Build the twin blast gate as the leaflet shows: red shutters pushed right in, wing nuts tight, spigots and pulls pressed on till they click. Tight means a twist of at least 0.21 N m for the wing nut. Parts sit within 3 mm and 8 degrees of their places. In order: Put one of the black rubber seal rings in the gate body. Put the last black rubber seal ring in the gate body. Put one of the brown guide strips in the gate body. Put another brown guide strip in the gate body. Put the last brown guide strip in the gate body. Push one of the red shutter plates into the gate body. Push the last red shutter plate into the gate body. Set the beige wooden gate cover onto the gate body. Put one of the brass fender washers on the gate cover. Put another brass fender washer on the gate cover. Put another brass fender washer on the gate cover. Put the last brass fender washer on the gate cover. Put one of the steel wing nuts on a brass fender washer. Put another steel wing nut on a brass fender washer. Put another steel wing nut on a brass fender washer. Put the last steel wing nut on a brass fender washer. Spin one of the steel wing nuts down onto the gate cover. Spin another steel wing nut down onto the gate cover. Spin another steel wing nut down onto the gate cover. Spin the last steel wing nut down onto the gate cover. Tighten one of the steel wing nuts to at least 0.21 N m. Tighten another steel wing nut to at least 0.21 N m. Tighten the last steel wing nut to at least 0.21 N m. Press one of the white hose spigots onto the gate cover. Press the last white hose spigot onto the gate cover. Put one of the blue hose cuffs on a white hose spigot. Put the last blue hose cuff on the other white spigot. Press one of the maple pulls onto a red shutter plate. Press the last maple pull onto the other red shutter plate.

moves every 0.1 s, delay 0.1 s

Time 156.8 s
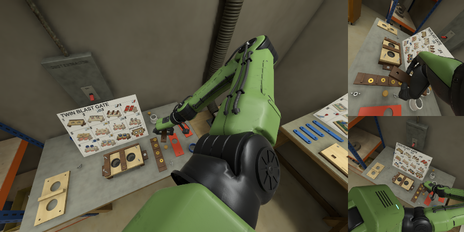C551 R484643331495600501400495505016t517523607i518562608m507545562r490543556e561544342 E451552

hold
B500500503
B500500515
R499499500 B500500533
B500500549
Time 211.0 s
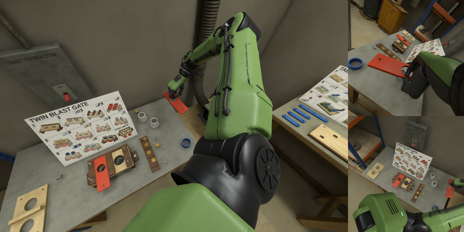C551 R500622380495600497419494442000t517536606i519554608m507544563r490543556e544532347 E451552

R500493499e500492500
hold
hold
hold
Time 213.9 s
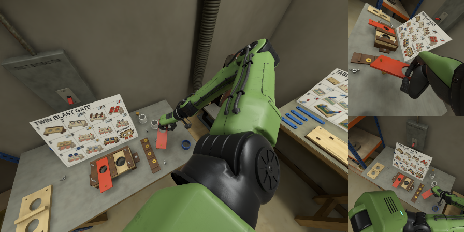C551 R487648340495600502400495508000t519536606i519554608m507545563r490543556e563547341 E451552

R499498489500505500500
R499498494
Rt500508496
hold
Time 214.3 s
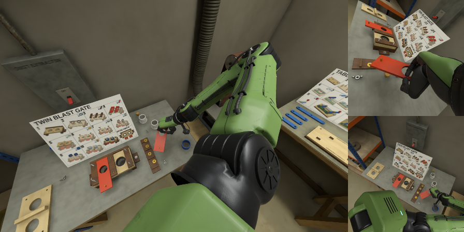C551 R487647336495600502401495516000t519536606i519554608m507545563r490543556e565548341 E451552

hold
hold
hold
B500500507
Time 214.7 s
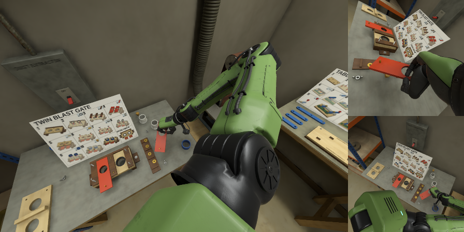C551 R487647335495600502401495516000t518536606i519554608m507545563r490543556e565548341 E451552

B500500520
B500500535
B500500548
B500500559
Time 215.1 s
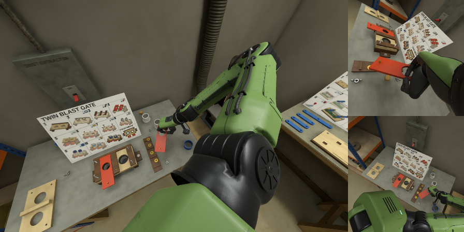C551 R487647336495600502401495516000t518536606i519554608m507545563r490543556e564548341 E451552

B500500567
R499499499 B500500572
B500500574
B500500575
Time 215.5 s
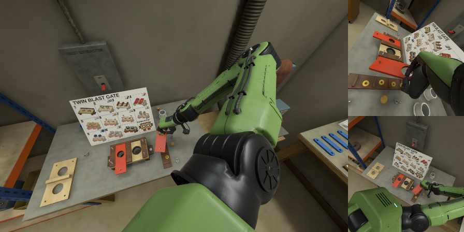C551 R487646335495600502401495516000t518536606i519554608m507545563r490543556e565548341 E451552

B500500572
B500500565
B500500556
B500500546
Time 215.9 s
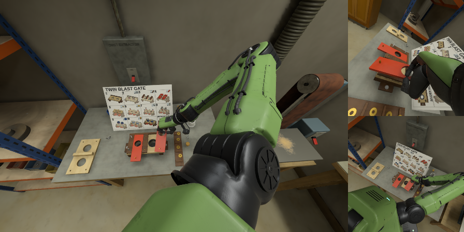C551 R487646335496600502401495516000t518536606i519554608m507545563r490543556e562548342 E451552

B500500533
B500500518
R501500500
hold
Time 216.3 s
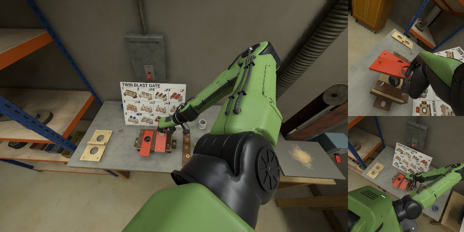C551 R487646335496600502401495516000t518536606i519554608m507545563r490543556e565548341 E451552

hold
R500500500
hold
hold
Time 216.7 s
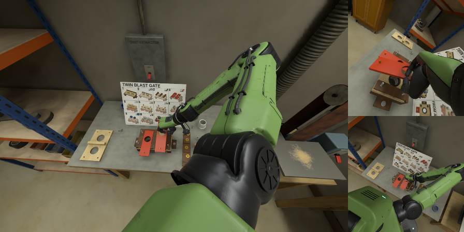C551 R487647336495600502401495516000t518536606i519554608m507545563r490543556e565548341 E451552

hold
R496495499500499500500
R492491498500498499500
R493493498
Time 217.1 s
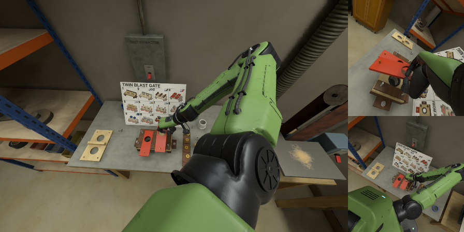C551 R486646335495600502401495515000t518536606i519554608m507545563r490543556e564547341 E451552

hold
hold
hold
hold
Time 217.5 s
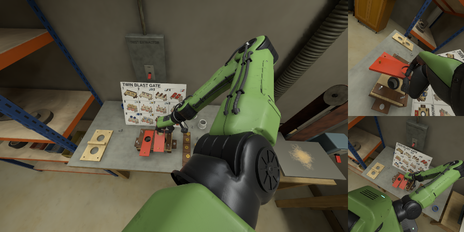C551 R485644335496600502401496514000t518536606i519554608m507545563r490543556e561545342 E451552

hold
hold
hold
hold
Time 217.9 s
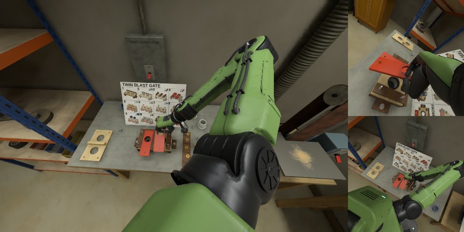C551 R485644335496600502401496514000t518536606i519554608m507545563r490543556e561545342 E451552

R500505500e500505500
R500513500e500514500
R499521500e501520500
R499525500e501524499
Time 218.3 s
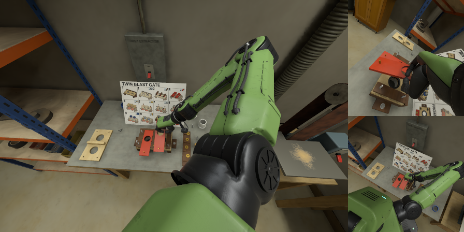C551 R485644335496600502401496514000t518536606i519554608m507545563r490543556e561545342 E451552

R499525499e501524500
R499521499e499521500
R498514499e498515501
hold
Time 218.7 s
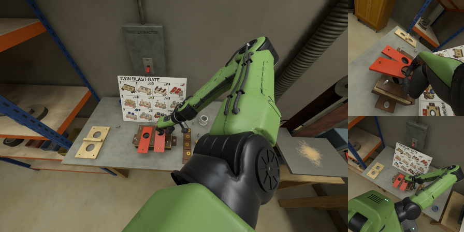C551 R485645335496600502401496514000t518536606i519554608m507545563r490543556e562545342 E451552

hold
hold
hold
hold
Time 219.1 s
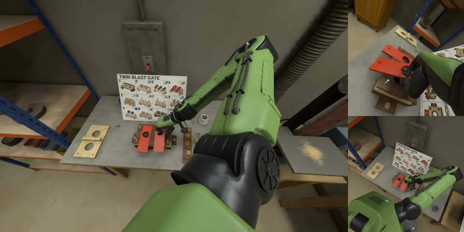C551 R485644335496600502401496514000t518536606i519554608m507545563r490543556e561545342 E451552

R500502500
R500507500e500508500
R500515500e500515500
R500519500e500520500
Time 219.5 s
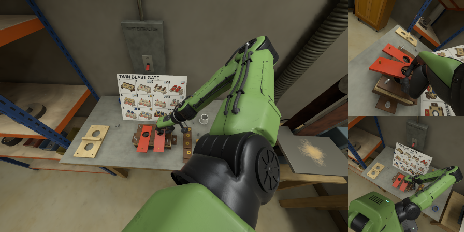C551 R485644335496600502401496514000t518536606i519554608m507545563r490543556e562545342 E451552

R499519500e499519500
R499512500e499513500
hold
hold
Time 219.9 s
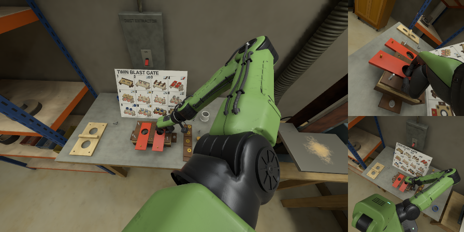C551 R485644335496600502401496514000t518536606i519554608m507545563r490543556e561545342 E451552

hold
hold
Rt501506497i502493495
Rt500502499i500497498
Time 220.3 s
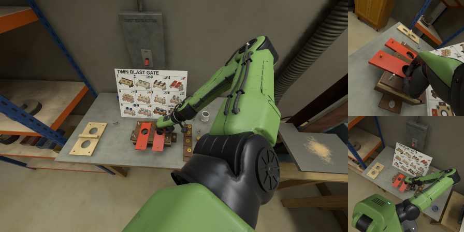C551 R485644335496600502401496514000t518536606i519554608m507545563r490543556e561545342 E451552

Rt500499500i500501500
Rt500498500i499502500
Rt500496501i499503500
Rt500495501i499504500
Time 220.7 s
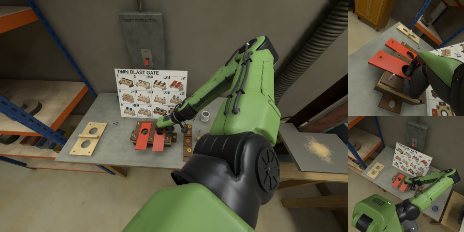C551 R485644335496600502401496514001t518534606i519556608m507545563r490543556e561545342 E451552

Rt500495501i499508500m500499505r500498504
Rt500498500m500499506r500499505
Rm500500506r500499505
Rm500500506r500499506
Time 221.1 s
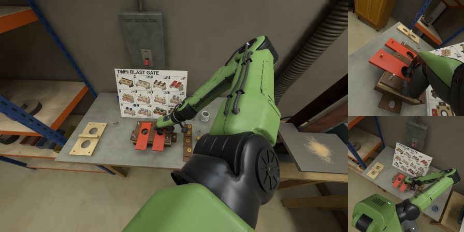C551 R485644335496600502401496514009t518529607i518563608m507544568r490541560e561545342 E451552

Rm500499505r500499505
Rr500499504
Rm499499502
Rr500500501
hold
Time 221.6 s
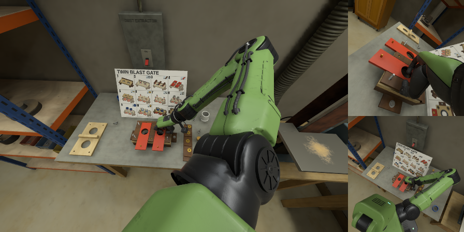C551 R485644335496600502401496514009t518530607i518564608m506543574r490540565e561545342 E451552

hold
R500498500
R500493500e500493500
R500484500e500485500
R500476499e499478500
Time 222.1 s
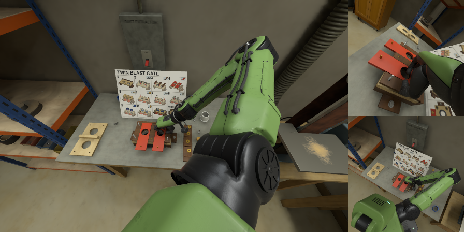C551 R485644335496600502401496514009t518530607i518564608m506543574r490540566e561545342 E451552

R500472499e498475501
R501472500e498475501
R502474500e499477500
R502479500e502480499
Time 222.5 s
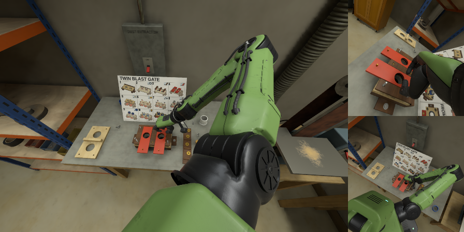C551 R484643335496600502401496514009t518530607i518564608m506543574r490540566e561545342 E451552

R502487500e503487499
hold
R500501500
hold
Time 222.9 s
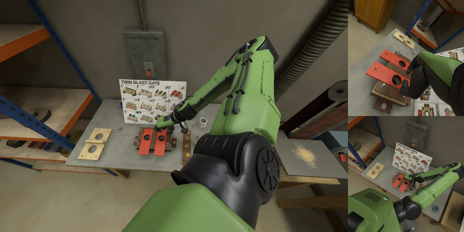C551 R485644335496600502401496514009t518530607i518564608m506543574r490540566e561545342 E451552

hold
hold
R500497500
R500491500e500492500
R500484500e500484500
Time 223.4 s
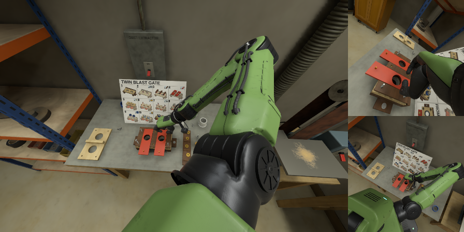C551 R485644335496600502401496514009t518530607i518564608m506543574r490540566e561545342 E451552

R500477499e499479500
R500472499e498475501
R500471500e498475501
R502474500e499477500
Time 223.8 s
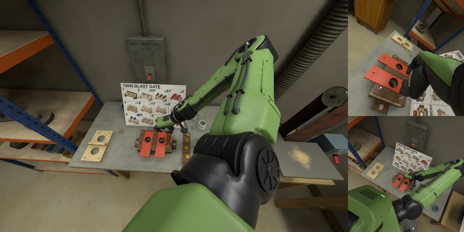C551 R484644335496600502401496514009t518530607i518564608m506543574r490540566e561544342 E451552

R503474500e500477500
R503475500e500478500
R502475500e500477500
R502478500e501479499
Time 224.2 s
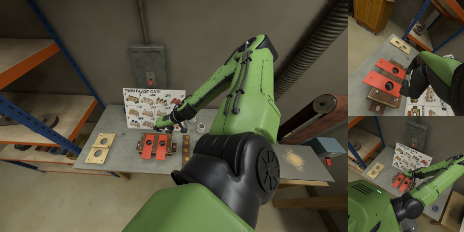C551 R484643335496600502401496514009t518530607i518564608m506543574r490540566e561544342 E451552

R502485500e503484499
R502493500
hold
hold
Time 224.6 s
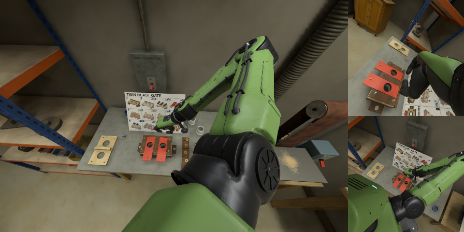C551 R485644335496600502401496514009t518530607i518564608m506543574r490540566e562545342 E451552

hold
R499500500
hold
Rt500497505i499505507m500501505r500500502
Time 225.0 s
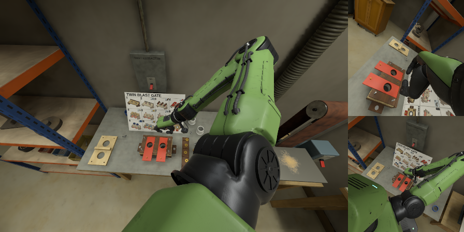C551 R485644335496600502401496514009t518530607i518564608m506543574r490540566e562545342 E451552

Rt500485515i499518516m499504523r500499516
Rt499470517i498532516m498527544r498513542
Rt498465511i503533508m499549544r497543553
Rt499473503i504522501m499558528r496559539
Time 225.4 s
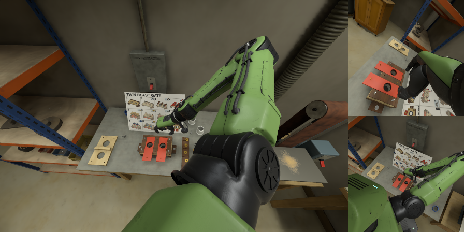C551 R485644335496600502401496514049t517509623i516590625m505555609r489543596e561545342 E451552

Rt498486499i502509499r499552515
Rt499494499i502503500m500519500r501526501
Ri501501500m500506499r501514498
hold
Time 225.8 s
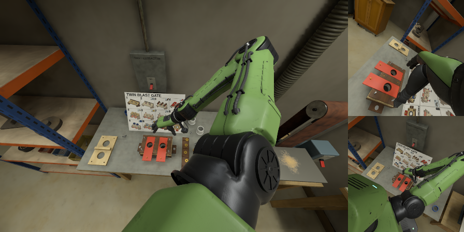C551 R485644335496600502401496514096t515488623i520605624m504605626r488601623e561545342 E451552

Rr500504499 B500500501
B500500506
B500500515
B500500526
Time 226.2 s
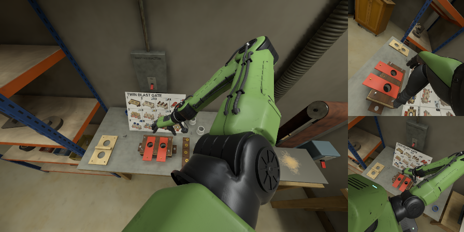C551 R485644335496600502401496514096t515488623i521606624m504606625r488607622e561545342 E451552

B500500536
R498500500 B500500545
B500500553
R499499499 B500500561
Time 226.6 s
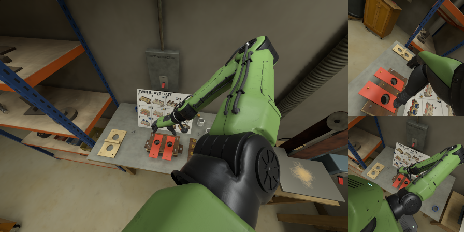C551 R485644335496600502401496514096t515488623i521606624m504606625r488607622e564545341 E451552

B500500568
B500500573
B500500577
B500500580
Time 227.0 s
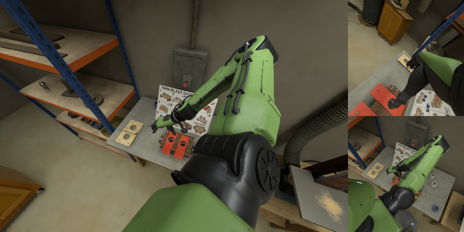C551 R485644335496600502401496514096t515488623i521606624m504606625r488607622e564545341 E451552

B500500582
B500500582
B500500580
B500500578
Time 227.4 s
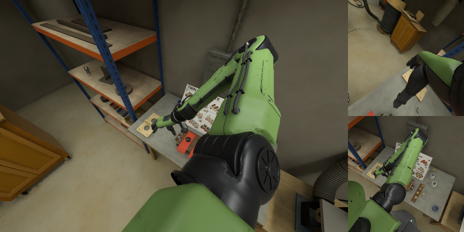C551 R485644335496600502401496514096t515488623i521606624m504606625r488607622e565544340 E451552

B500500574
B500500570
B500500564
B500500555
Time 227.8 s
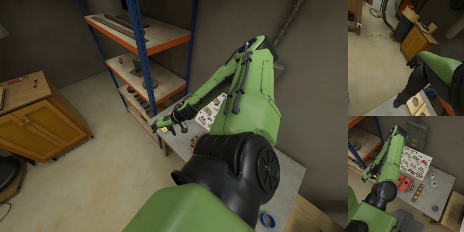C551 R485644335496600502401496514096t515488623i521606624m504606625r488607622e564544341 E451552

B500500547
B500500539
B500500530
B500500519
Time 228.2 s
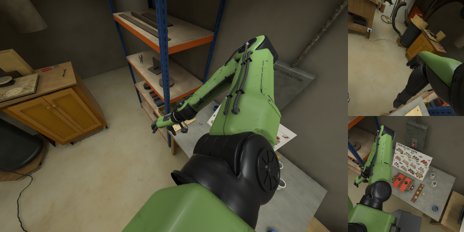C551 R485644335496600502401496514096t515488623i521606624m504606625r488607622e563544342 E451552

R501500500 B500500509
hold
R501500500
hold
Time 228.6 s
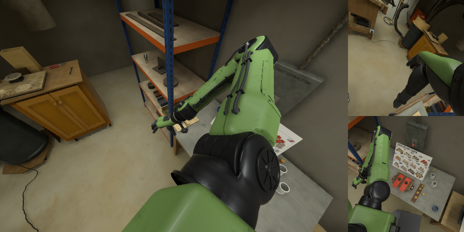C551 R485644335496600502401496514096t515488623i521606624m504606625r488607622e561545342 E451552

hold
hold
R502502502500503500500t500511501i500494501m500493500r500494500
R504504506500506501500t500517501i500488501m500488500r500488500
R507506509501509501500i500487501m500488500
